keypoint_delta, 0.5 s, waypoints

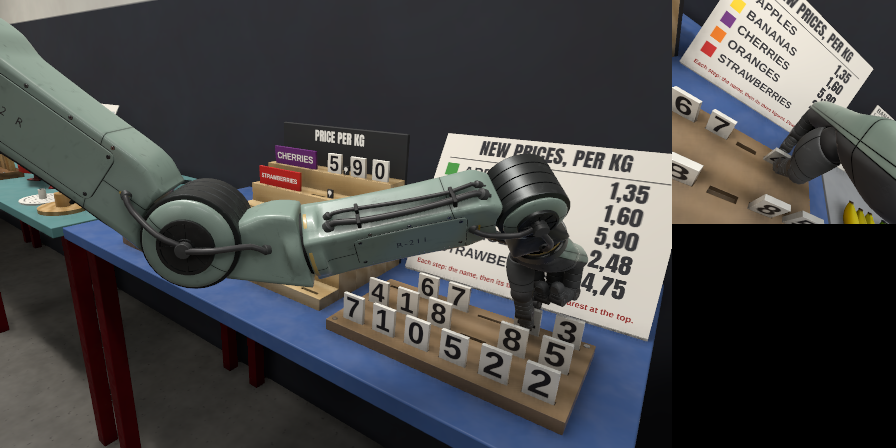R 291 320 568, 11 99 11, 68 -15 71, 0, tips 20 44 149, 22 66 151, 8 53 89, -13 49 80. Base. Camera 369, 1 31 95, 100 -2 0

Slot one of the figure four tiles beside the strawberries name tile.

R495456504t500504499i501495498m500500494r500500494 B500500500
